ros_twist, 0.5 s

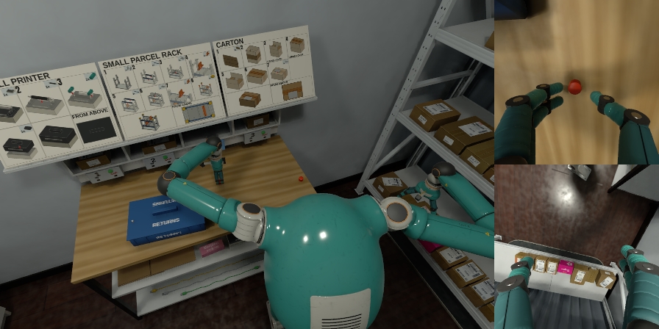R 199 -520 71, 0 0 -100, 87 50 0, 126, tips 0 -75 146, 12 74 147, -12 74 147. L 507 344 40, -2 0 -100, 100 4 -2, 40, tips 0 29 145, 12 -27 146, -12 -28 146. Base. Camera -365 265 1084, 67 -5 -74, -11 -99 -3

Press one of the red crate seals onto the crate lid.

right_twist: {linear: {x: 0.000, y: 0.000, z: 0.000}, angular: {x: 0.00, y: 0.00, z: 0.00}}
right_gripper: {position: 0.126}
right_thumb: {thumb_x: 0.000, thumb_y: 0.000, thumb_z: 0.000}
right_index: {index_x: 0.000, index_y: 0.000, index_z: 0.000}
right_middle: {middle_x: 0.000, middle_y: 0.000, middle_z: 0.000}
left_twist: {linear: {x: 0.000, y: 0.002, z: -0.026}, angular: {x: 0.00, y: 0.00, z: 0.00}}
left_gripper: {position: 0.040}
left_thumb: {thumb_x: 0.000, thumb_y: 0.000, thumb_z: 0.000}
left_index: {index_x: 0.000, index_y: 0.000, index_z: 0.000}
left_middle: {middle_x: 0.000, middle_y: 0.000, middle_z: 0.000}
cmd_vel: {linear: {x: 0.000, y: 0.000}, angular: {z: 0.000}}
